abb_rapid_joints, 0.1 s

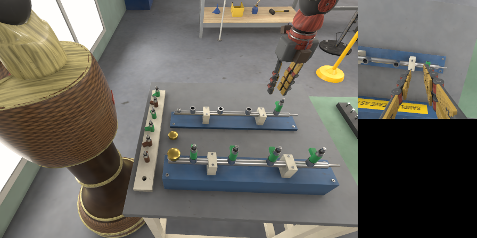R joints 19 50 18 56 0 55 83, 761 -244 179, 1 0 -100, 98 -20 1, 30. Torso joints 421. Base. Camera 286 -631 631, 19 62 -76, 95 -32 -2
MoveAbsJ [18.5,49.9,18.5,55.8,0.0,54.9,83.1], vmax, fine, tool0;
g_MoveTo 29.9;
Set_torso [421.0];
Set_base [0.0,0.0,0.0];

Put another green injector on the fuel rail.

MoveAbsJ [17.2,41.2,23.4,65.8,0.3,49.4,68.8], vmax, fine, tool0;
Set_base [0.2,-0.1,0.0];
